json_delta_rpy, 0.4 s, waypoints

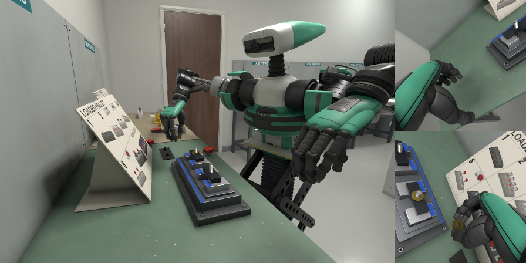R 457 -136 120, -3 6 -100, 94 34 -1, 18, tips 15 31 124, 24 64 126, 6 63 125, -10 41 57, -22 41 52. L 440 346 171, 0 0 -100, -94 35 0, 72, tips 15 -3 125, 21 -90 125, 4 -91 126, -13 -91 122, -28 -92 108. Base. Camera 825 486 335, -58 -77 -26, -80 60 0

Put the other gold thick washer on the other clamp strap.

{"right": {"position": {"x": 17.1, "y": 113.6, "z": 20.8}, "rotation": {"roll": 8.1, "pitch": 2.3, "yaw": -23.6}, "grip": 0.03, "thumb": {"thumb_x": 1.0, "thumb_y": 12.3, "thumb_z": -3.1}, "index": {"index_x": -1.2, "index_y": -7.3, "index_z": -2.0}, "middle": {"middle_x": 0.0, "middle_y": -5.1, "middle_z": -2.1}, "ring": {"ring_x": 0.0, "ring_y": 0.9, "ring_z": -0.8}, "little": {"little_x": 0.0, "little_y": 1.1, "little_z": -1.2}}, "left": {"position": {"x": -0.3, "y": -0.4, "z": 0.7}, "rotation": {"roll": 0.0, "pitch": -0.1, "yaw": 0.0}, "thumb": {"thumb_x": 0.1, "thumb_y": -0.1, "thumb_z": 0.0}, "index": {"index_x": -0.1, "index_y": 0.3, "index_z": 0.0}, "middle": {"middle_x": 0.0, "middle_y": -0.2, "middle_z": 0.0}, "ring": {"ring_x": 0.0, "ring_y": -0.2, "ring_z": 0.0}, "little": {"little_x": 0.1, "little_y": 0.2, "little_z": 0.0}}, "base": {"forward": 0.1, "left": 0.0, "turn_left": 0.0}}
